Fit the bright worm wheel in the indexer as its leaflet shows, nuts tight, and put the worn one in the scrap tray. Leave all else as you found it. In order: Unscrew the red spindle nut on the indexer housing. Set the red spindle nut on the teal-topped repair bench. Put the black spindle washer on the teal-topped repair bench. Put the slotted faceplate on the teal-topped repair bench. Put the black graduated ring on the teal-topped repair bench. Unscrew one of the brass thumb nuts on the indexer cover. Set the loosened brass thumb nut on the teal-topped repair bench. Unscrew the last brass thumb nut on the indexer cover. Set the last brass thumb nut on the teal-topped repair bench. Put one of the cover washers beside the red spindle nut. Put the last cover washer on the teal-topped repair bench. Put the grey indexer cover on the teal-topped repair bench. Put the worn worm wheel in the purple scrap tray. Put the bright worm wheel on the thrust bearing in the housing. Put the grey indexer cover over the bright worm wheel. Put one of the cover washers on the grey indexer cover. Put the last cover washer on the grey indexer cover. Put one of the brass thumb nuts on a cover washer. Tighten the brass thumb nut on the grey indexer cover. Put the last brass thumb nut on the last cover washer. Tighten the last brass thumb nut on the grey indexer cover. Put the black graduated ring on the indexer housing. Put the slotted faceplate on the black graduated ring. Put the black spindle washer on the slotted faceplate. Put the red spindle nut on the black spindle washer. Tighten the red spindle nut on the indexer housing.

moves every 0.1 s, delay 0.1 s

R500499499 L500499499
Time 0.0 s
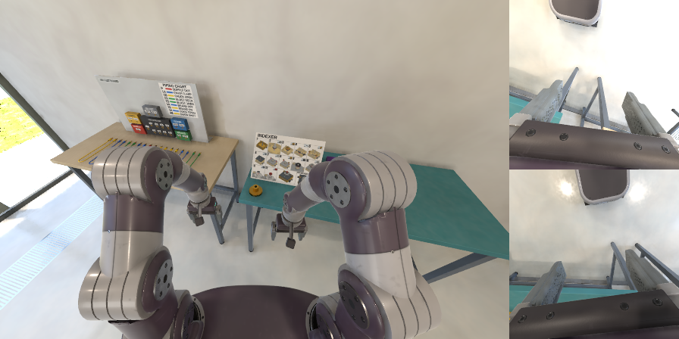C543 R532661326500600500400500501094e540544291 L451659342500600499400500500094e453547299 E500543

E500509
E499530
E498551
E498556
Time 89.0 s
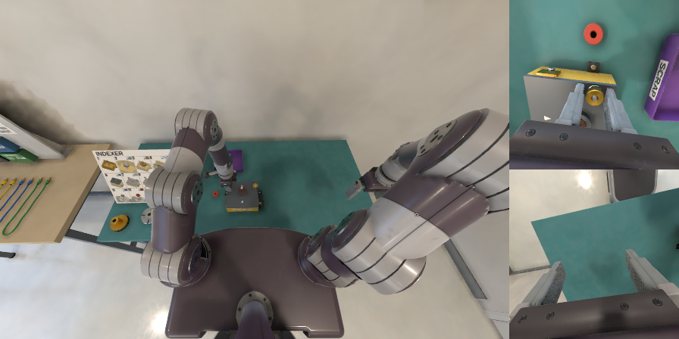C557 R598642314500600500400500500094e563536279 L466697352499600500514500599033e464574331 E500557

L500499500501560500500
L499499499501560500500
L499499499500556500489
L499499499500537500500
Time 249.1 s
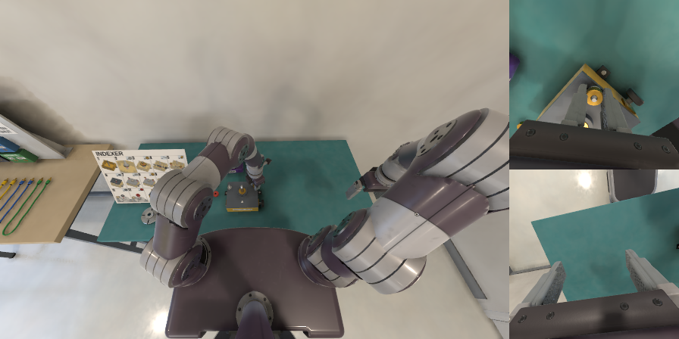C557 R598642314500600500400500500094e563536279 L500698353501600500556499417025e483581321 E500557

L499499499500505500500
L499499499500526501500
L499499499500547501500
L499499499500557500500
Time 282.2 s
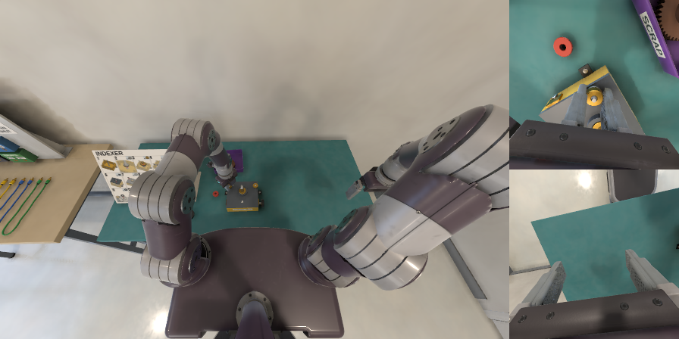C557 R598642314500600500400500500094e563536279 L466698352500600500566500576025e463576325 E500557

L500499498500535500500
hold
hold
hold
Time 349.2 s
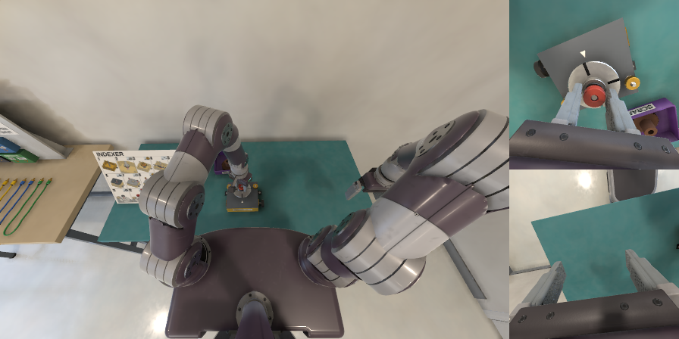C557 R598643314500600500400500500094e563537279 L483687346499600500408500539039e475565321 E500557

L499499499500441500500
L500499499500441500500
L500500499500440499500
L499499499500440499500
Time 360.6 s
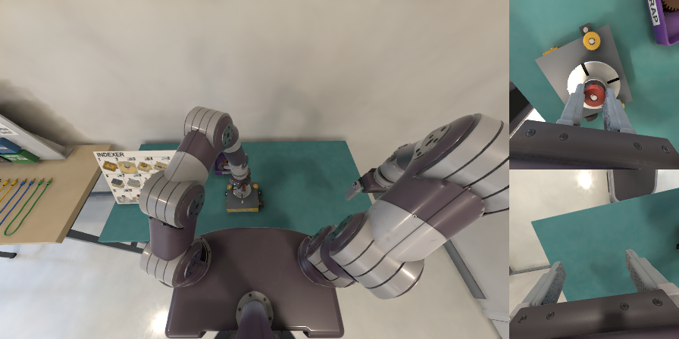C557 R598644314500600500400500500094e563538278 L483688346500600500557500582031e475566321 E500557

L499499499500515500500
hold
hold
hold
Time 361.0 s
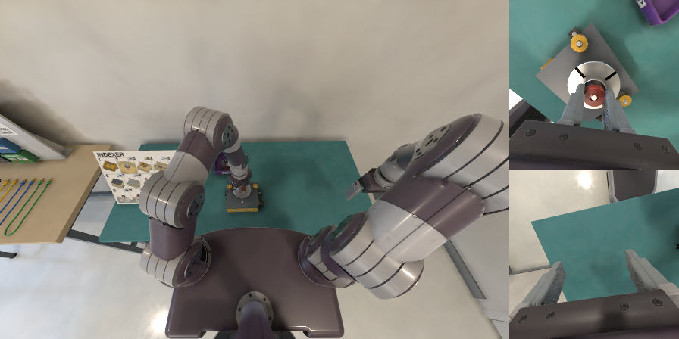C557 R598644314500600500400500500094e563538279 L483688346500600500574500567030e475566321 E500557

L499499499500502500515
L499499499500502500514
hold
hold
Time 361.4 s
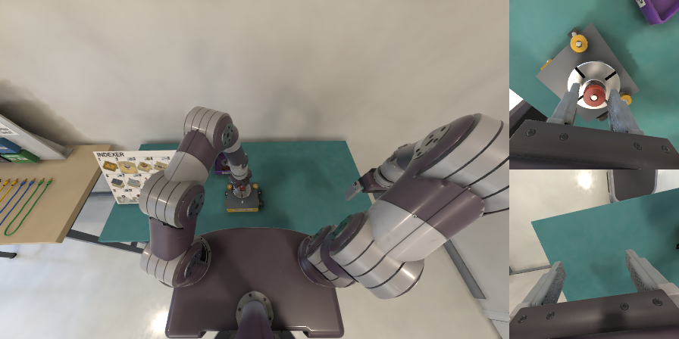C557 R598644314500600500400500500094e563538279 L483688346500600500575500567045e475566321 E500557

L499498499
L499496499
L499492499
L499488499
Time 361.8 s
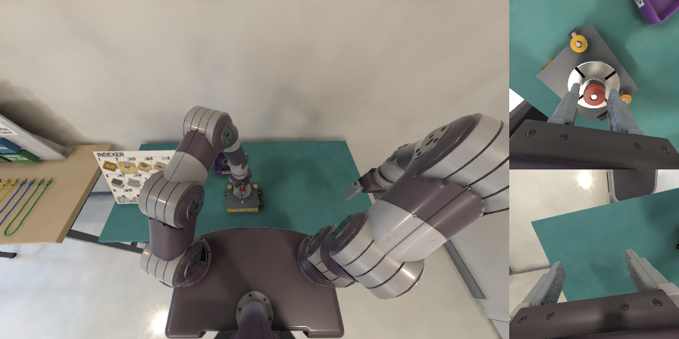C557 R598644314500600500400500500094e563538279 L483688346500600500575500566044e475566321 E500557

L498483498500492500500
L496478497500479500500
L491472496500469500526
L483467493500466500500
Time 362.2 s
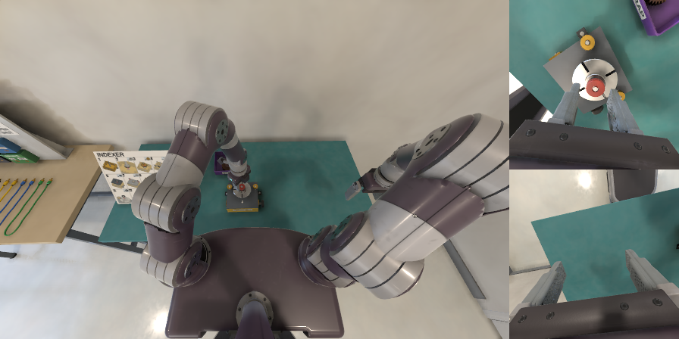C557 R598644314500600500400500500094e563538279 L482679346500600500560500580044e473560317 E500557

L475466490500465500500
L468467488500465500500
L462470486499465500500
L458473484499465500500
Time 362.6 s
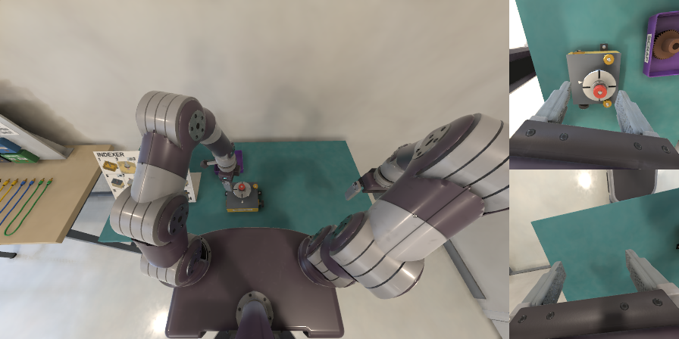C557 R598644314500600500400500500094e563538279 L471665342500600501512499599070e465549308 E500557

L456477483499466500500
L455481483499465500500
L456485483499465501500
L459489484499465501500
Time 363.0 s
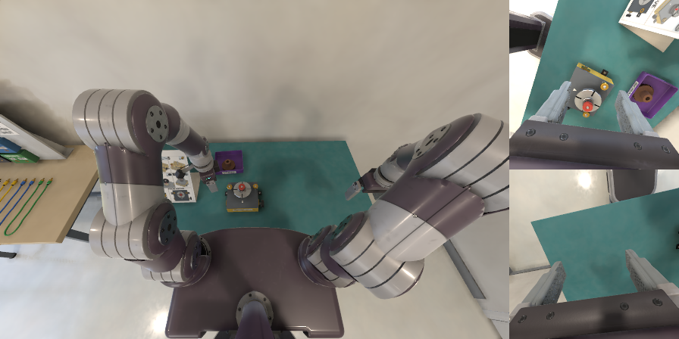C557 R598644314500600500400500500094e563538279 L453656335501600500461500592070e454541298 E500557

L465494487499466501500
L471500490500466501500
L480504492500465501500
L489505495499465501500
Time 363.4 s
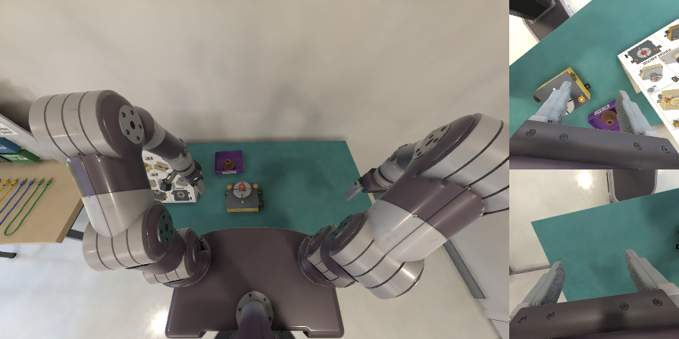C557 R598644314500600500400500500094e563538279 L440654330501600501420500560070e448538293 E500557

L496504498499474501500
L499502499500487501500
hold
L499500499500500500500
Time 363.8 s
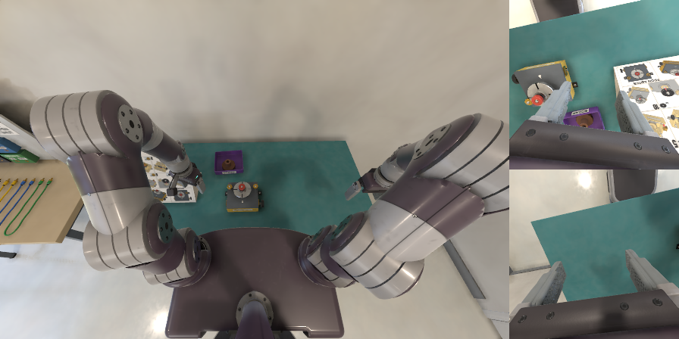C557 R598644314500600500400500500094e563538279 L438656329500600500405500532070e446539294 E500557

hold
hold
hold
hold
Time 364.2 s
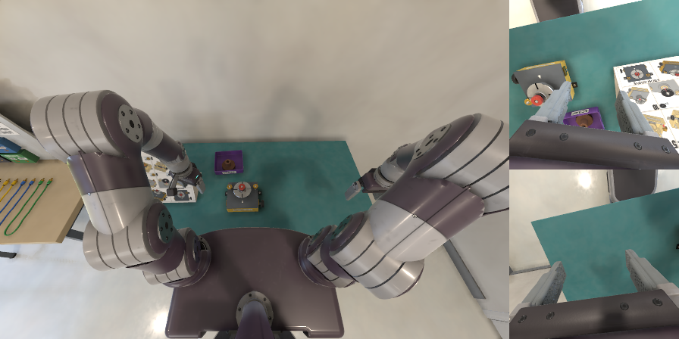C557 R598644314500600500400500500094e563538279 L438656329500600500406500533070e446539294 E500557

L500499499
hold
hold
hold
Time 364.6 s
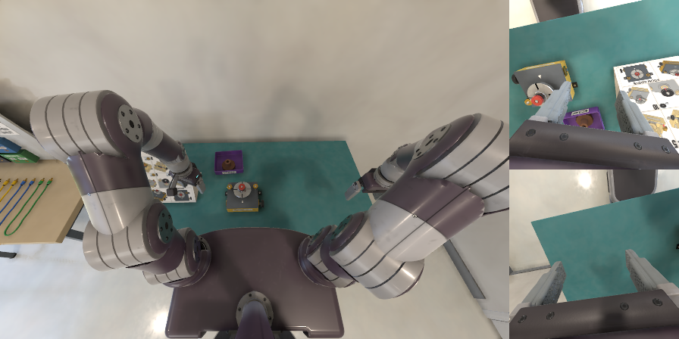C557 R598644314500600500400500500094e563538279 L438656329500600500406500533070e446539294 E500557

hold
hold
hold
hold
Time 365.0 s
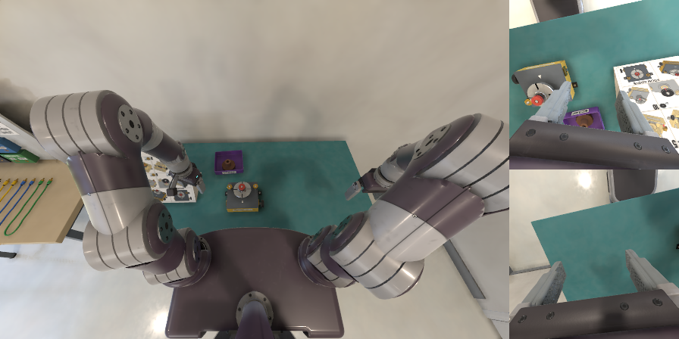C557 R598644314500600500400500500094e563538279 L438656329500600500406500533070e446539294 E500557

done
